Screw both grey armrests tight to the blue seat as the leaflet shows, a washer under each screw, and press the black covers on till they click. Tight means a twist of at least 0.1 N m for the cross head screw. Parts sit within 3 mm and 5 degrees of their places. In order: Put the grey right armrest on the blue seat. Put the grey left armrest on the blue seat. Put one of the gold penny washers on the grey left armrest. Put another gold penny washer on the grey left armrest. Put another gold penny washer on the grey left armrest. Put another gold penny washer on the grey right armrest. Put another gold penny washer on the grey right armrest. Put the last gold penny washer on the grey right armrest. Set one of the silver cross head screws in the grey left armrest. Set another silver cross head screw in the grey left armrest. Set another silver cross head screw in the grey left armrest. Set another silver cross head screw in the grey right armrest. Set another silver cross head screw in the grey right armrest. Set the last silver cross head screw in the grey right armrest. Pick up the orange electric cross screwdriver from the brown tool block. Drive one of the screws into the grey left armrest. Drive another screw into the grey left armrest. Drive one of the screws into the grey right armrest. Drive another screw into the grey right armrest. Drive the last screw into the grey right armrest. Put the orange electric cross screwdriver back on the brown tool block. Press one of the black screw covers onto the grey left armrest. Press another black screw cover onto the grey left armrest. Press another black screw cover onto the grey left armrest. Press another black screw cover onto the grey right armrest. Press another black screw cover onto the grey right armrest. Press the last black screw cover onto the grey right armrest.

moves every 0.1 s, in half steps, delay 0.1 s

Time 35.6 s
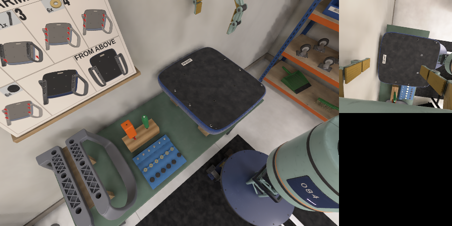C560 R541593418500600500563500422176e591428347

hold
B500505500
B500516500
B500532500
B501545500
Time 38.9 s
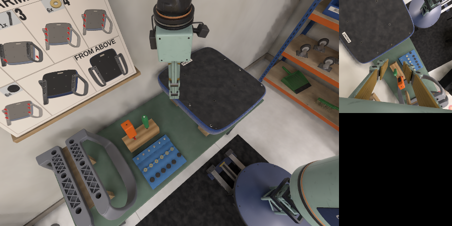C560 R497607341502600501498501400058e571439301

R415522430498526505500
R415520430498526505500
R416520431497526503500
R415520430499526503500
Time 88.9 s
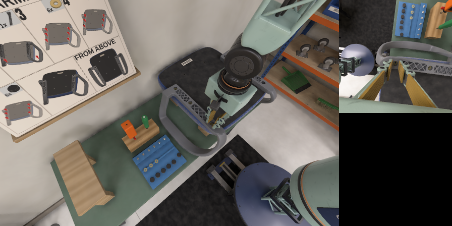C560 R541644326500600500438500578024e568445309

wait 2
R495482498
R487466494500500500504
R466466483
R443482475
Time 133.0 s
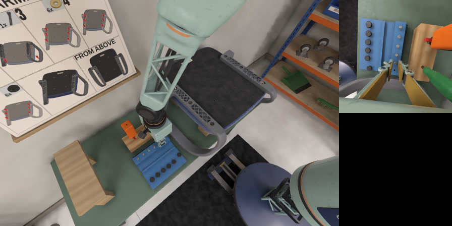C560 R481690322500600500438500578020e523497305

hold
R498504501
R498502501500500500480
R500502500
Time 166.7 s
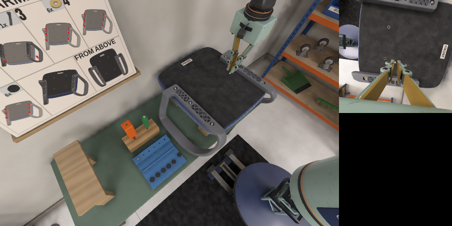C560 R573632395498600499437500578009e604445346

R577508563
R563512553
R541522534
R522530517
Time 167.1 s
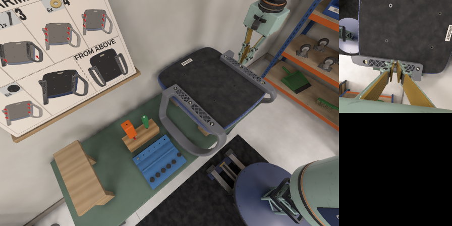C560 R589633408498600499438500578009e615448354

R507524508
hold
hold
hold
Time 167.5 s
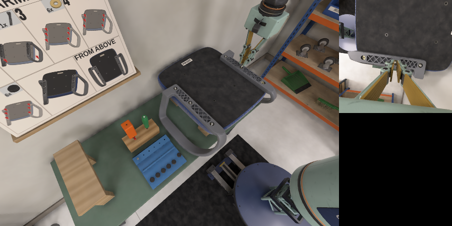C560 R592638411500600500438500578009e615451357

R501502502
R501506502
R501510502
R501512502
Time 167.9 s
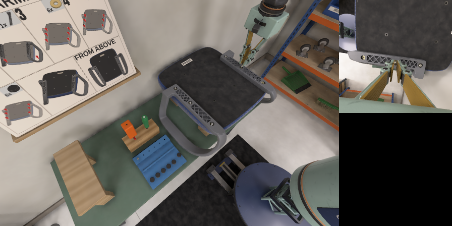C560 R592638411500600500438500578009e615451357

R501510502
R500510500501500502500
R500510500
R500510500
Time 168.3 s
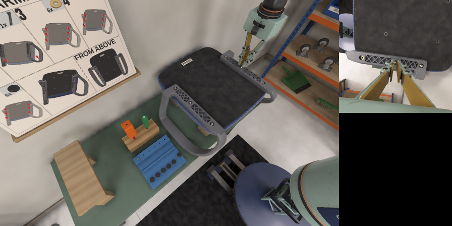C560 R592640411500600500438500578009e614452359

R500510500
R499510498
R500510500
R500508500
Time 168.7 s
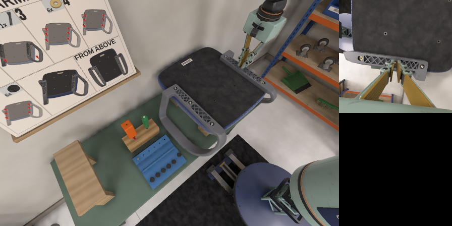C560 R592643411499600500438500578009e614454360

R500506500500500500515
R500504500500500500510
hold
hold
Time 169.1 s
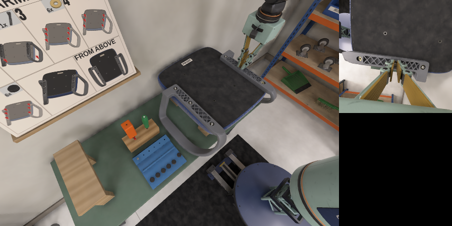C560 R592644411499600500438500578014e614455361

hold
R500502500
hold
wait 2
R496482495
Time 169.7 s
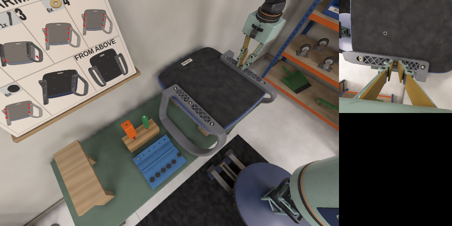C560 R592644411499600500438500578020e614455361

R488466490
R469468475
R450486459
R429494444
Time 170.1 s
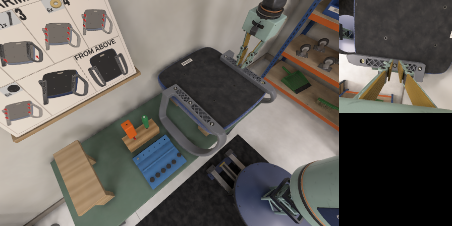C560 R588639407499600500438499578020e613451357

R417494435
R412496431
R410498427
R411498429
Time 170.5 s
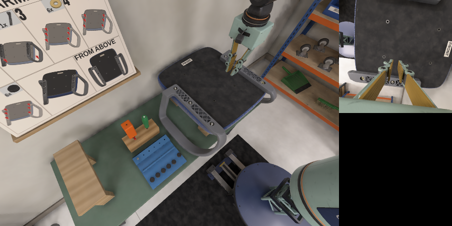C560 R570638393500600501438499578020e601449348

R410498432
R409498430
R408496428
R410496427
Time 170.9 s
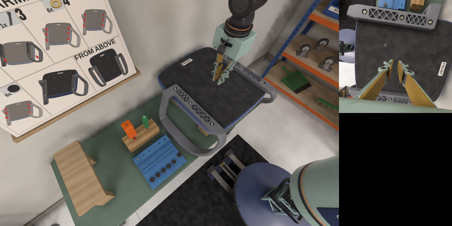C560 R551637378501600501438500578020e588448338

R409496430
R409498430
R412498431
R413498428
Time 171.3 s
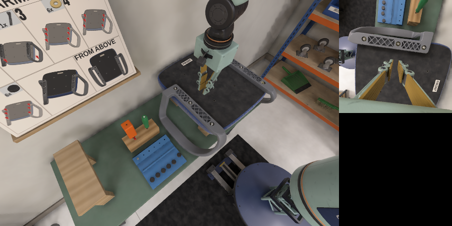C560 R532637363501600501438500578020e576449327

R410498427
R411504429
R411510429
R412522433
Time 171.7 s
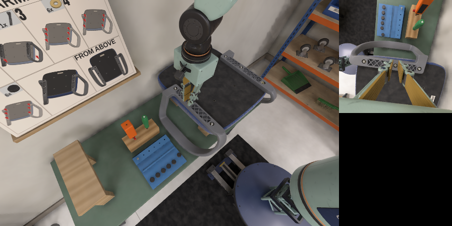C560 R514637348501600501438500578020e565450315

R414532432
R420546436
R423556437
R425564439
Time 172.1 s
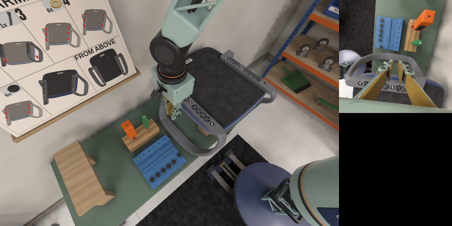C560 R496644334501600501438500578020e552458307

R424564441
R425566443
R427566442
R428566442
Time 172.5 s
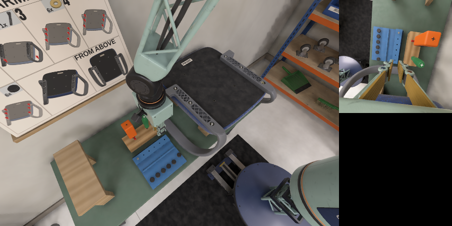C560 R481658321501600500438501578020e538470300

R427566442
R425566443
R425566443
R431568447
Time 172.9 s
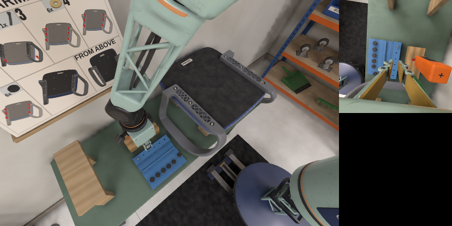C560 R465672309501600500438501578020e525485292

R441570456
R461564472
R482552486
R494530496
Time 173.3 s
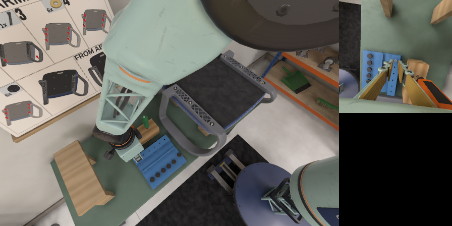C560 R455685301502600500438501578020e516500286

R498512501
hold
R501500502
hold
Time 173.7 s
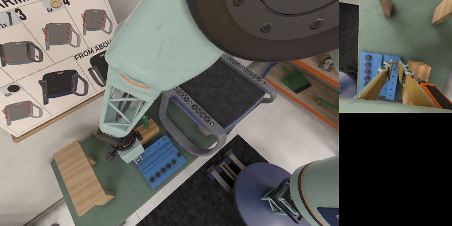C560 R454688301500600500438500578020e514503286

hold
R497512499
R499522498
R499524498
